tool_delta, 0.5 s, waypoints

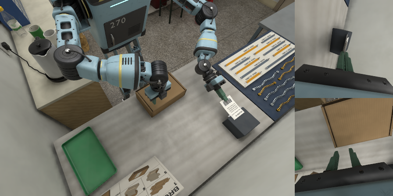R 33 654 336, 2 100 -2, 82 0 58, 32. L 395 719 368, 52 31 -79, 17 -95 -26, 0. Base. Camera 816, -2 88 47, 100 3 0

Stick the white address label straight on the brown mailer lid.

R500500500 L435506338500503499500 B500500500
